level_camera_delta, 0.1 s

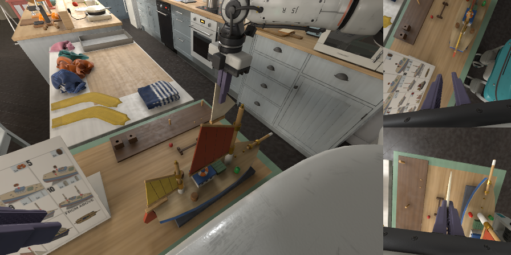R 102 334 448, -1 100 1, 54 1 -84, 3. L -215 258 50, 13 96 25, 89 0 -45, 24. Base. Head -32 47. Camera 577, 0 73 68, 100 0 0

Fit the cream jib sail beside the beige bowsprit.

R516492466499500499498 L500501500500500500500 B500500500 E500500
